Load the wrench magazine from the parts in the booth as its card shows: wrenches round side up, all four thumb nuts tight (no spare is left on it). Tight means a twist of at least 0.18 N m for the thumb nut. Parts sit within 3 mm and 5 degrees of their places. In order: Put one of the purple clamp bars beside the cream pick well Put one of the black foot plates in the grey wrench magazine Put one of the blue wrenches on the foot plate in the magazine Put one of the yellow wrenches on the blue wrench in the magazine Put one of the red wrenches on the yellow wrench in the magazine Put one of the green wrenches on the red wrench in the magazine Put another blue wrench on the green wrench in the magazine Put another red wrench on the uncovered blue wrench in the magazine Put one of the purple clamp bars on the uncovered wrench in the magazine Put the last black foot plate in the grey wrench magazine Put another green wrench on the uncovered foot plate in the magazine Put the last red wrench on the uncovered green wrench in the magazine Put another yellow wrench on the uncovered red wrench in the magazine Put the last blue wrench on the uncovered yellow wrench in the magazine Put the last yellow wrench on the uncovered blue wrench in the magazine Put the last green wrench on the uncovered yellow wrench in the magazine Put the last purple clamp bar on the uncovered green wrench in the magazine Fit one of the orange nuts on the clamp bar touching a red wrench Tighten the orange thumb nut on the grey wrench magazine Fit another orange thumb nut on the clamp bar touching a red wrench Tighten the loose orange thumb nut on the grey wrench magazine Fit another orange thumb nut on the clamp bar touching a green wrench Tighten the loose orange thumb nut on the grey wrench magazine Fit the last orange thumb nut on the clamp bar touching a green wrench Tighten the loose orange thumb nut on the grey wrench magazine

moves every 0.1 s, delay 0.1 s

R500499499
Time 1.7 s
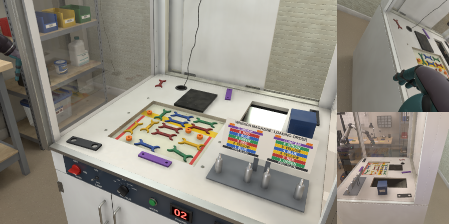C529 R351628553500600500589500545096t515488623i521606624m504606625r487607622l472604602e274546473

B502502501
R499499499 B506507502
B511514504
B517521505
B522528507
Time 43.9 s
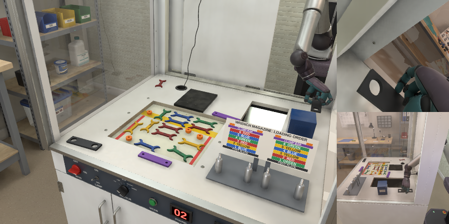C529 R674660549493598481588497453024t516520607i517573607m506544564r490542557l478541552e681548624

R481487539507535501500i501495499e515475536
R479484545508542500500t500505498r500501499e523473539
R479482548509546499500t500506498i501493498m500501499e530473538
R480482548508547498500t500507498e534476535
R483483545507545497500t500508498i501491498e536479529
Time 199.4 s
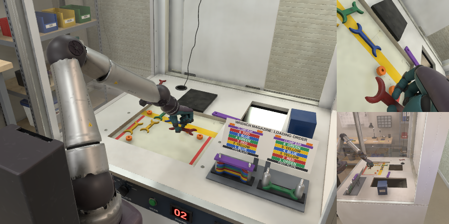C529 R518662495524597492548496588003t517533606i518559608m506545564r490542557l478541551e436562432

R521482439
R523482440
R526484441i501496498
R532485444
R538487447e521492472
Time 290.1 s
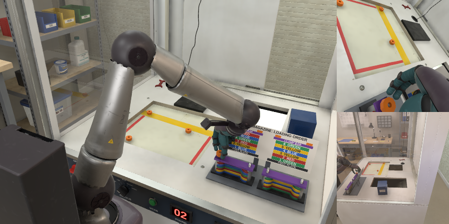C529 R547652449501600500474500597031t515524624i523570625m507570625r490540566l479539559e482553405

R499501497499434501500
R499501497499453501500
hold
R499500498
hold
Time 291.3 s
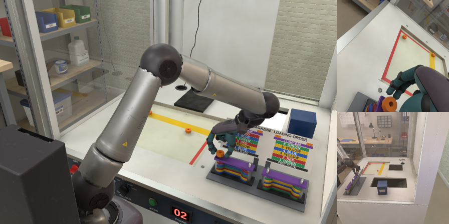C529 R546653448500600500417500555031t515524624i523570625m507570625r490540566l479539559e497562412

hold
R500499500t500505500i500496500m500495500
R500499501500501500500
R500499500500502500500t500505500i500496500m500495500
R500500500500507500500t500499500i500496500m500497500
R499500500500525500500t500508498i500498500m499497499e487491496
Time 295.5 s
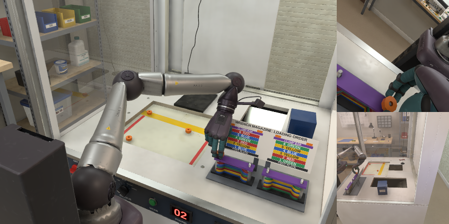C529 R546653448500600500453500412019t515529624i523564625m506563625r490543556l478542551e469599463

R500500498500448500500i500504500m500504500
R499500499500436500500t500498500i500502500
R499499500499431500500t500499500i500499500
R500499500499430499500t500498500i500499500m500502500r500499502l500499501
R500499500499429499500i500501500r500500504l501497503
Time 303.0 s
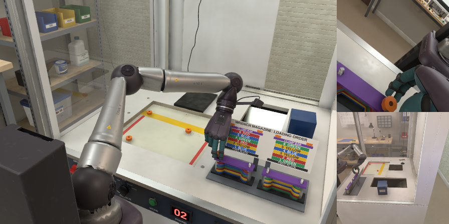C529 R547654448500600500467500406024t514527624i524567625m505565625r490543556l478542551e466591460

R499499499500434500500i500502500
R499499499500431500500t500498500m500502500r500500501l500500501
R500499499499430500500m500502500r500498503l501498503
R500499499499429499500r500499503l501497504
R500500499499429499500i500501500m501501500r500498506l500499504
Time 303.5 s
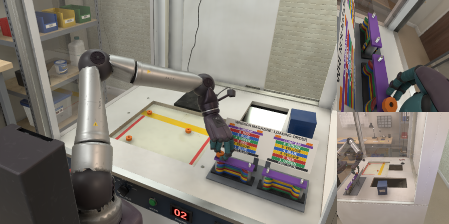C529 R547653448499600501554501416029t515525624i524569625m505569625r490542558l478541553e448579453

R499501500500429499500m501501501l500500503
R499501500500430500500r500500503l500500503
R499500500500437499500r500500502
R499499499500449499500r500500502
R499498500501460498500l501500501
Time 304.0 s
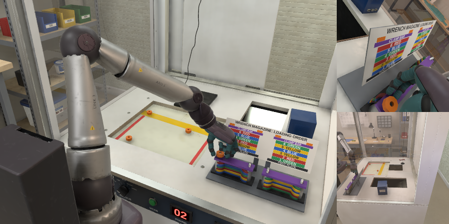C529 R546654448498600500600502500031t515524624i524570625m506570626r490541564l478540558e448555424

R500498499501467499500r500500502l501500501e527485454
R500498499501469499500
R500498499501470500500e522494468
R501498499501470500500
R500498499500470500500
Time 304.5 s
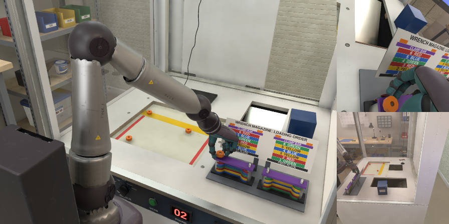C529 R546654448499600500588501548031t515524624i524570625m506570626r490540566l479540559e460548403

R500498499500470499500
R500498500501468499500
R500498500501460500500
R501499500501451500500
R501499500501443500500
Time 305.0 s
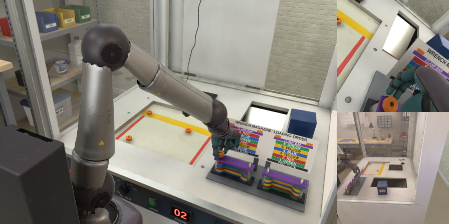C529 R546654448499600499553501585031t515524624i524570625m506570626r490540566l479540559e469548396

R501500499501436500500
R500500499501432500500
R500500498500430501500
R499501498500430501500
R499501497499431501500
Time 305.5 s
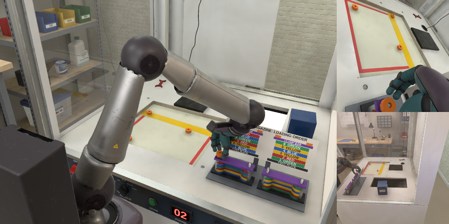C529 R546653449501600500460500592031t515524624i524570625m506570626r490540566l479540559e488554400

R499501497499447501500
R499500497499469501500
R499500498
hold
hold
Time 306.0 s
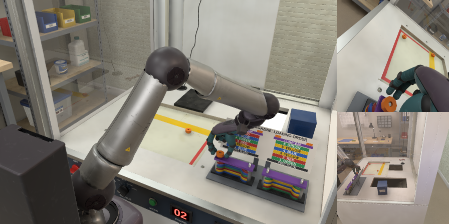C529 R546653448500600500416500555031t515524624i524570625m506570626r490540566l479540559e500562404

R499500499500501500500t500502500i500498500m500497500
R499499499500502500500t500504500i500495500m500494500
R499498499500503500500t500504500
R499498499500507500500t500504500i500495500m500496500
R499499499500525500500t500501500i499500500m500499500
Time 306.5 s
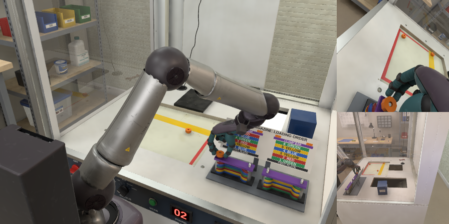C529 R546653448500600500418500557023t515527624i524565625m506565626r490540566l479540559e500562404

R499499500500546500500t502515496i499493498m500492497r500500498l500500499
R499499499500561500500t504529489i498487495m499486493r500500497l500500497
R499499499500568500500t505533486i498484494m499485492
R498499499500570500500t505529488i498487495m499488494r500500497l501501498
R498498500500569499500t505528489i498486496m499487495r500500497l501501498
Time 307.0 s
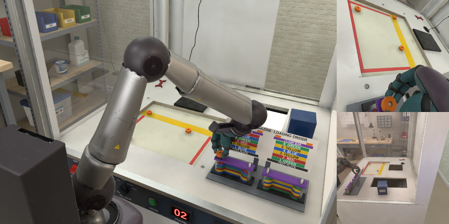C529 R547654448499600500478500598018t513530624i524563625m506561624r490540563l478540556e489555399

R498498500500562499500t506526490i498488496m499489495l501501498
R498498500500555499500t506523492i498489497m500490496r500500497l500500498
R498499500500548499500t506519494i498492497m500492497l500500498
R498499500500541499500t505515496i498494498m500494498r500501497l500500498
R498499500500534499500t505512497i499495498m500495498r500501497l500501498
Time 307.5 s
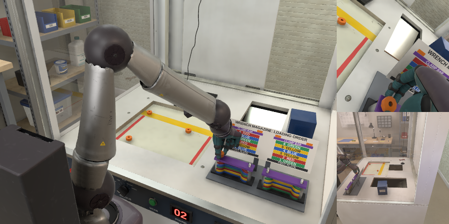C529 R547654448499600499560501580018t513530624i524563625m506562625r490540559l478541553e470548396

R498499501500530499500t504510498i499495499l500501498
R498499501500528500500i499494498r500501498
R498499501500528500500t504515496i499492498m500493497
R498500501500529500500r500502499
R498499501500530499500e478505530
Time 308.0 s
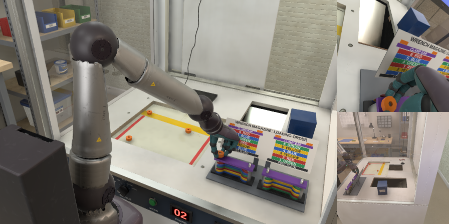C529 R546653448499600500589501546019t514529624i524564625m506562625r490542556l478542551e462548400

R499499501500531499500
R499499501499531499500
R500499501499539499500
R500499501499552499500
R500499501499563499500
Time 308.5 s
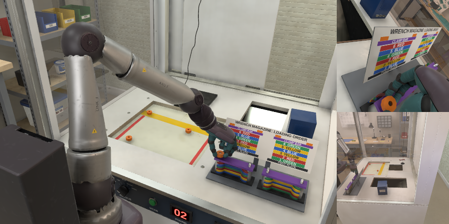C529 R546654448499600500600501496019t514530624i524564625m506562625r490543556l478542551e452551415

R500499501499568499500
R500499501499569499500e503552568
R500499501500569500500
R501499501500570500500t504513496m500494498
R501500500500570501500
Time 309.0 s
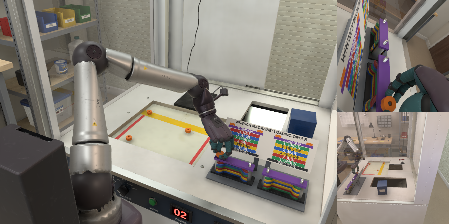C529 R546653448500600501550500414019t514530624i524564625m506562625r490543556l478542551e447571446

R501500500500570501500
R501500500500569501500
R501499500499555501500
R502499499499533501500
R501499499
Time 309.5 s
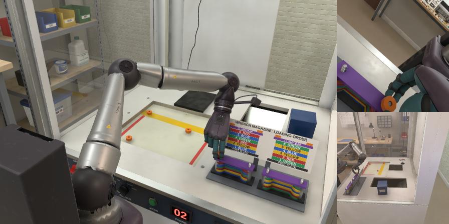C529 R546653448501600500459500409019t514530624i524564625m507563625r490543556l478542551e468587458

hold
hold
hold
R501500499501499500500t502507499i499496499m500497499
R501500498501494500500t500499500i500501500m500501500
R501499498501475500500t500498500i500502500m500502500
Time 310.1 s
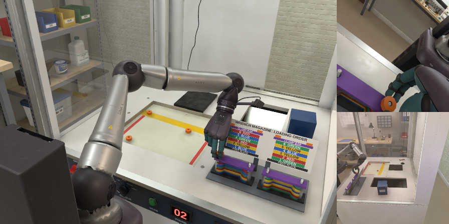C529 R546654448500600500453500412019t514529624i524564625m507563625r490543556l478542551e471588458

R501499499500453500500t500496500i500504500m500504500
R500499499499438500500t500496500i500504500m500504500
R499498499499432500500t500497500
R499499499499430500500m500503500r500499502l500499501e450462469
R500499499499429500500t501500500r500498504l500499504
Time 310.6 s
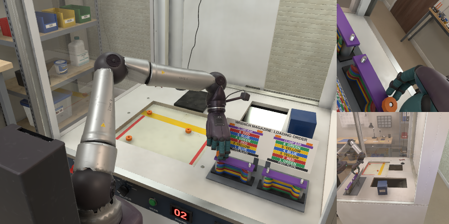C529 R546653448500600501515501401029t514524624i524569625m507568625r490543556l478542551e456579454

R500500499499429499500t501500500r500497505l500499503
R500500499500430499500r500499506l501499505
R499500500500430499500r500499504l500500503
R499500500500432500500r500500504l500500503
R499500500501443499500
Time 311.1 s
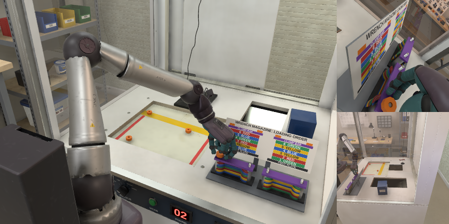C529 R546654448499600500593501464031t515524624i524569625m507570625r490540563l478540557e446559431

R500499499501455499500r500500502
R500498500501464499500l501500501
R500497500501468499500l501499502e523491461
R500498499501470499500l500499501
R500498499501471499500l500499501e518496474
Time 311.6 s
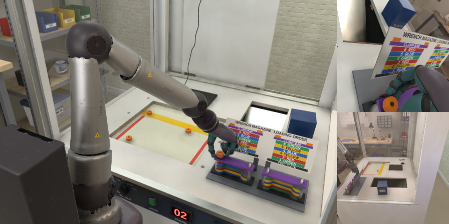C529 R546654448499600499595501532031t515524624i524569625m507570625r490540566l479540559e459549405

R501498498500472499500
R500498499500471500500
R500498499500471500500
R500498500501467500500
R500499500501459500500
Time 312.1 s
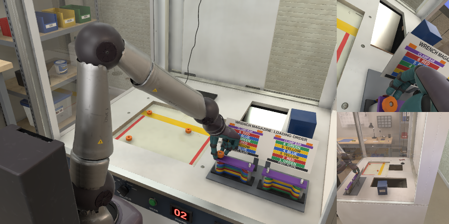C529 R546654448499600499570501572031t515524624i524569625m507570625r490540566l479539560e468548395

R500499500501451500500
R500499499501442500500
R500499499501436500500
R500500499501432500500
R500500498501430501500
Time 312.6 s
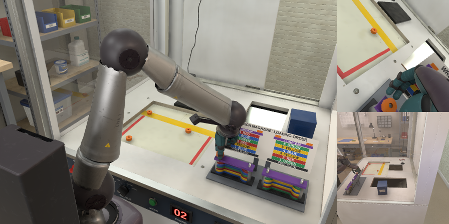C529 R546653449500600499507501600031t515524624i524569625m507570625r490540566l479539560e480551396

R499501498500430501500
R499501497499432501500
R500501497499451501500
R500501498499473501500
hold
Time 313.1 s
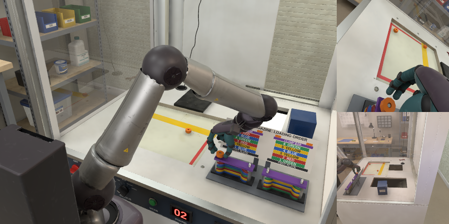C529 R546653449500600501419499558031t515524624i524569625m507570625r490540566l479539560e501562402

hold
hold
R499500499499501500500t500504500i500495500m500495500
R499499498500502500500
R499499498500503499500t500504500i500495500m500495500
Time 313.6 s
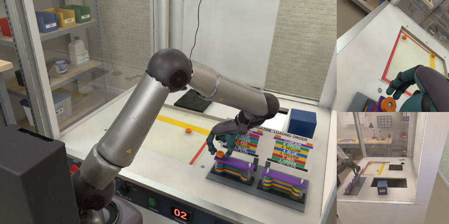C529 R546653448500600500416500555029t515525624i524568625m507569625r490540566l479539560e502562402

R499499499500507499500t500499500i499500500m500499500
R499499499500525500500t501511497i499495498m500495498r500500499l500500499
R499500500500546500500t503526491i498488496m499488495r500500497l501500497
R499499499500562500500t505538483i498481493m499483491
R499499500500568500500r500500497l501501497
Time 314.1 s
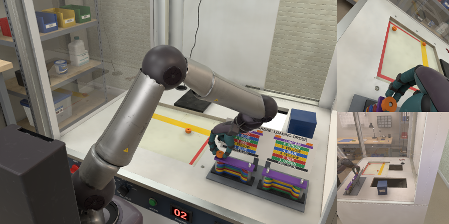C529 R546654448500600500434500575019t514529624i524563625m506563625r490540565l479539558e497559400

R499499500500569500500i497482493m499483492r500500497l501501497
R499499500500568499500t505533486i496484495m499485494r500500497
R499499500501562499500t505529489i496487496m499488495r500500497l500500498
R499499500501555499500t504524491i497489496m500490496r500500497l500500498
R499500499500549499500t504518494i498492497m500493497l500500498
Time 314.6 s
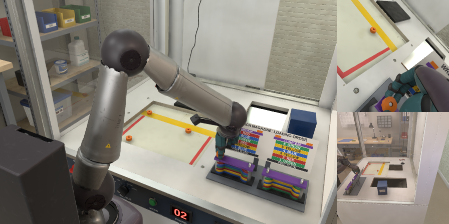C529 R546654448499600500535501594018t514530624i524562625m506562624r491540560l479540554e474549395

R499500500500541499500t503513496i499494498m500495498r499501498l500501498
R499500500500533499500t502509498i499494499m500496499
R500500500500528499500t501511497i499492498m500495498
R500500500500527500500t502515495i498490497m500493497r500501499l500501499
R500500500500527500500t502515496i498491497
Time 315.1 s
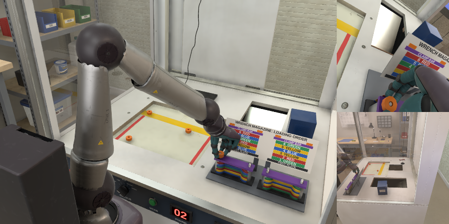C529 R546654448500600500577500564019t515529624i524564625m506563625r490541557l479541552e466547396

R500500500500528500500t502518495i498490497m500492497r500502499
R500500500500529500500t503521493i498488496m500491496e480504527
R500500500500530500500
R501500500499531499500m500491497e479509534
R501500500499536499500t503520494i498489497
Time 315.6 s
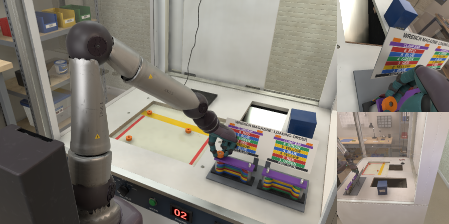C529 R546654448499600501596501527018t514530624i523563625m506562624r490543556l478542551e458549406

R501500499499548500500
R501499499500560500500t503519494i499490497m500493497
R500499499500567499500t502517495i499492497m500494498
R500500499499570499500t502515495m500496498
R500500499500570500500t502514496i498494498
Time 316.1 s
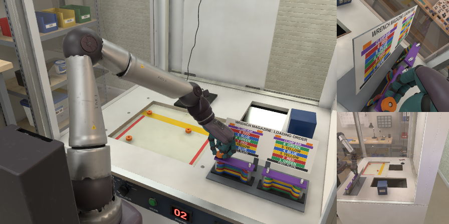C529 R546653448500600500590500456018t515529624i524562625m506562625r490543556l478542551e448559430

R500500499500570501500t502513496m500496498
R500500499500570501500t502515496i499493498m500495498
R500500499500570502500t502516496
R499501499501570502500i499492498m500494498
R500501499501561502500
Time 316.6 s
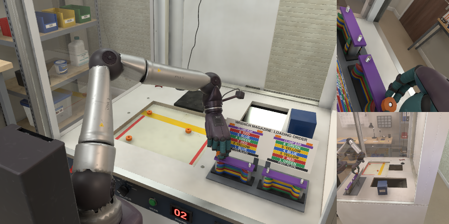C529 R546653448502600500496500400019t514529624i524563625m506563625r490543556l478542551e463582455

R500501499501540502500t503514496m500494498
Rt503513496i498493497m500495498
Rt503511497i499494498m500496498
Ri499495498
Rt502513496i499493498
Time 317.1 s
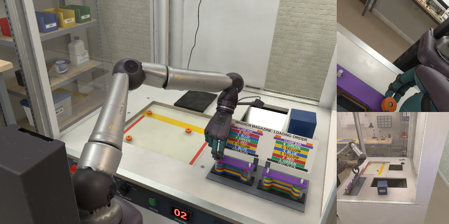C529 R546654448501600499453500412019t514529624i524563625m506563625r490543556l478542551e472586456

Rt503515496i498492498m500494498
Rt503517495i498491497m500493498
Rt503518495i498490497
Rt503517495i498491497
hold
